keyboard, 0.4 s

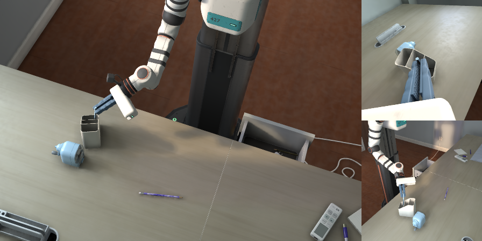R -193 1552 1037, -80 42 -42, -49 -7 87, 6. Camera 1689, 6 84 54, 100 -7 0

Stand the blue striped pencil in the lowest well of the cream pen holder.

> d1 f19 s1 x6
